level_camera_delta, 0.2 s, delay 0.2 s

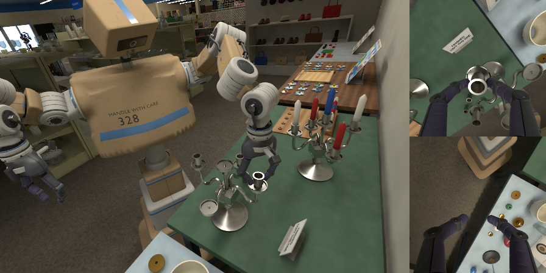R -470 376 372, 1 100 0, 98 -1 -20, 36, tips 0 -27 146, 0 26 146. L 102 413 412, 0 100 1, -96 1 -27, 29, tips 0 24 145, 0 -22 146. Base. Camera 637, -6 53 85, 99 12 0

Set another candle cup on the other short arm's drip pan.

R500500500i500501500 L500500500500500500512t500505501i500494500 B500500500
